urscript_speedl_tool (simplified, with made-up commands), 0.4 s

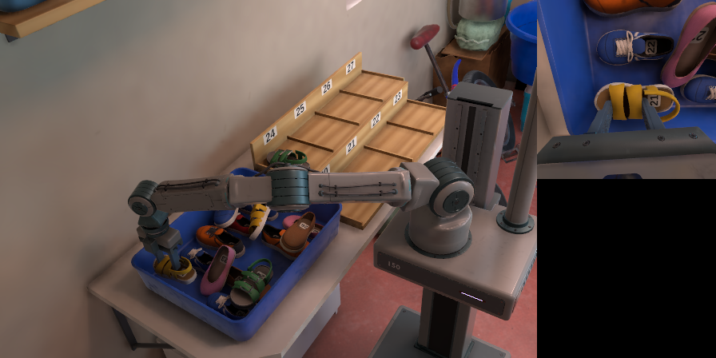R -390 984 954, 0 100 0, 85 0 -53, 45. Base. Camera 1076, -7 61 79, 99 12 0

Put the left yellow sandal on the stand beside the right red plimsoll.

speedl(in_tool([0.003, 0.003, -0.026, 0.00, 0.00, 0.00]), a=5)
rq_move(172)
set_base([0.000, 0.000, 0.000])
